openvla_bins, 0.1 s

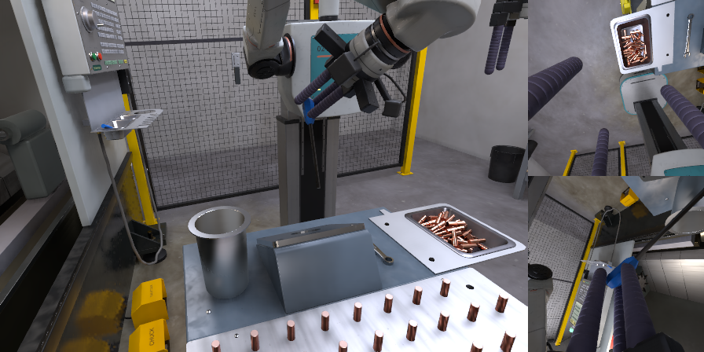R 81 -127 551, -54 37 76, 13 93 -36, 24. L 539 -235 656, 5 92 38, -96 15 -23, 116. Camera 1137, -5 -92 -38

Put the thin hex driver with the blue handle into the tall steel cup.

109 130 124 137 113 120 0 128 128 128 128 128 128 255
